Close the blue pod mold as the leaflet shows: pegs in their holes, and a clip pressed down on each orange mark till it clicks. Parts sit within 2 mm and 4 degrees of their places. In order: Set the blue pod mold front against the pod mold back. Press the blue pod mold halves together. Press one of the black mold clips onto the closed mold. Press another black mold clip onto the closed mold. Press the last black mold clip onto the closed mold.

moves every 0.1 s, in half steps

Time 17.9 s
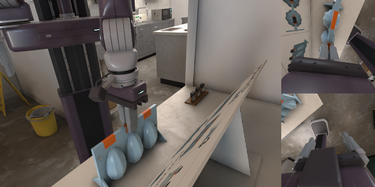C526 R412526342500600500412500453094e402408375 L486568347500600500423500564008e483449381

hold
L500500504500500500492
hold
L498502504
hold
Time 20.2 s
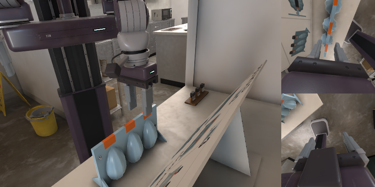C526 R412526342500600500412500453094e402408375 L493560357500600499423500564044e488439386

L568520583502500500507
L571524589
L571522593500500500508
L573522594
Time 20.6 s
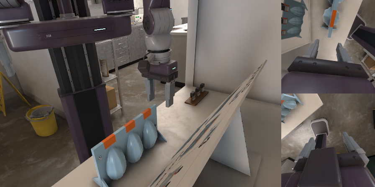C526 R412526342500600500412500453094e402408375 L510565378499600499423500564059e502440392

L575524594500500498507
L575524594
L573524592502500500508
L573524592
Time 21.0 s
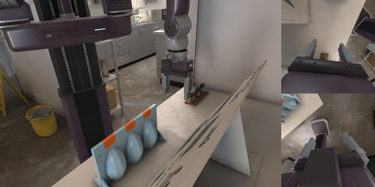C526 R412526342500600500412500453094e402408375 L526571398500600500423500564074e519444402

L573524590500500500506
Re500500502 L572522586e571524572
L569520579500498498504e560522570
L556522564e545524559
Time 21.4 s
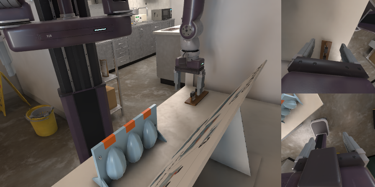C526 R412526342500600500412500453094e402408376 L541576416500600499423500564084e536449417

L542524552
L528524535
L518524520
L509522511
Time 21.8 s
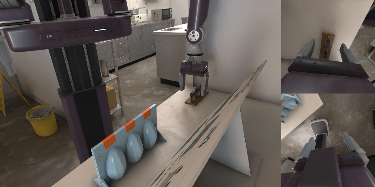C526 R412526342500600500412500453094e402408376 L546582422500600500423500563084e542455425

L502516504500500500505
L500510500
L500506500500500498497
hold
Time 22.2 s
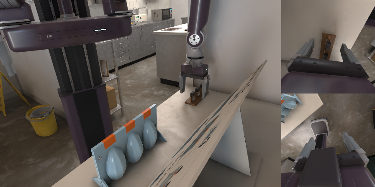C526 R412526342500600500412500453094e402408376 L547585423500600500423500564086e542458425

hold
hold
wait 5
L496498498
hold
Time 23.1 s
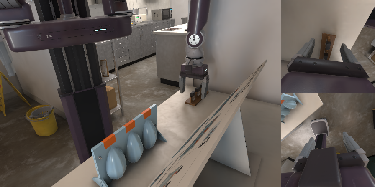C526 R412526342500600500412500453094e402408376 L547585422500600500423500564086e542458425

L496498500
hold
hold
L500500502500500500460
L500500502500500500460
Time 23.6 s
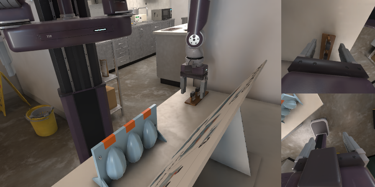C526 R412526342500600500412500453094e402408376 L547585422500600500423500564059e542458425

L500500500500500500460
L498498500500500500460
L498498500500500500462
hold
L498498502
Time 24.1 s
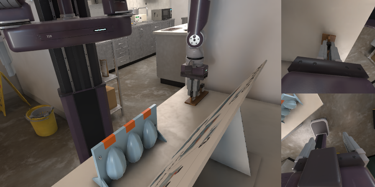C526 R412526342500600500412500453094e402408376 L547585422500600500423500564013e542458425

hold
L496492502
L496484500
L498474500
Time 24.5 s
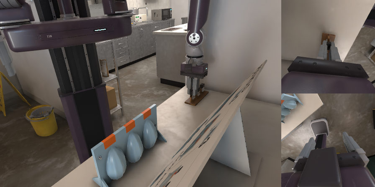C526 R412526342500600500412500453094e402408376 L547583422500600500423500564013e542456425

L498464498
L489456489500498500500
L479450478500496500500
L468448465500494500500
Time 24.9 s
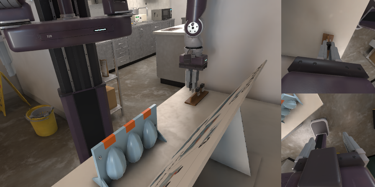C526 R412526342500600500412500453094e402408376 L545574420501600500422501562013e538448423

Re500500502 L458448450500492502500e463450456
Re502496496 L442450434500490502500e443454444
L429454422500488500500e419460447
Re502498496 L425456412500486500500e406464452
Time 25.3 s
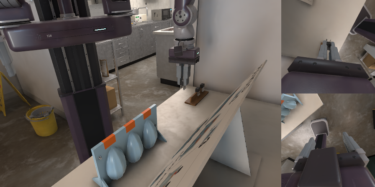C526 R412526342500600500412500453094e402408375 L530563404500600500417501555013e526437412

L427454408500486502500e406466456
L429456411500486500500e417468459
L426462414500486502500
L423466410498488502500
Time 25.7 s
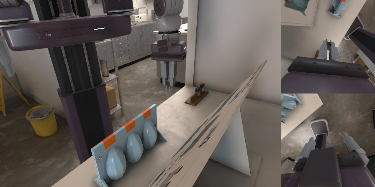C526 R412526342500600500412500453094e403407375 L515554384501600501411500546013e507431403

L421472406498492502500
L419482407498498502500
L421492406498504502500
L425504412498512502500
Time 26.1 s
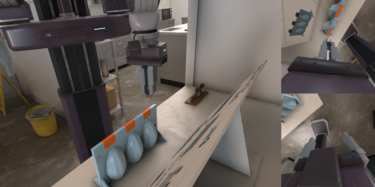C526 R412526342500600500412500453094e403407375 L498551364501600501412500547013e492430395

L430510417498520502500
L437516429498524502500
L451516443498524500500
L467512459498518500500
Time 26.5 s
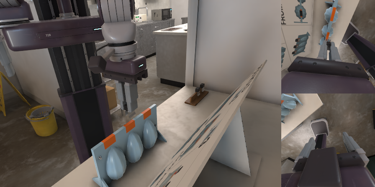C526 R412526342500600500412500453094e403407375 L487554351501600501420500559013e483437387

L481506474498512502500
L492502487498508500500
hold
hold
hold
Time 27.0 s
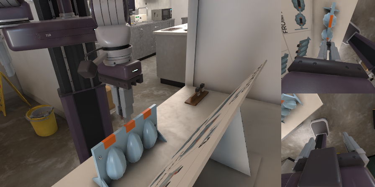C526 R412526342500600500412500453094e403407375 L484555347501600500423500564013e481440386

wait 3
L502500504
hold
L502498504
hold
hold
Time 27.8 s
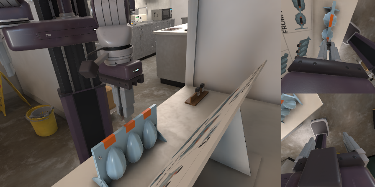C526 R412526342500600500412500453094e403407375 L484555347501600500423500564013e481440386

L502500502
L504502504
L506506503500498502500
L507510505
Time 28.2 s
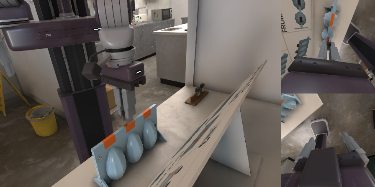C526 R412526342500600500412500453094e403407375 L485556347500600500423500564013e482440385

L504516504
L502520502
L500520502
L500520502
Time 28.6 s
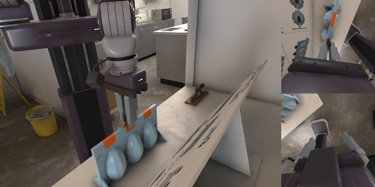C526 R412526342500600500412500453094e403407375 L486561347500600500423499564013e483444384

L500514502
L500506502
L500504504
hold
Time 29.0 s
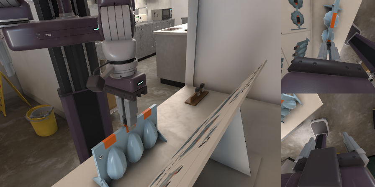C526 R412526342500600500412500453094e403407375 L486562347500600500423500564013e483445383

L502494504500500500500
L503488506
L502486504
hold
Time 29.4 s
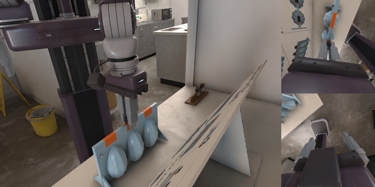C526 R412526342500600500412500453094e403407375 L486561348500600500423500564013e483444384

hold
hold
hold
L500500502
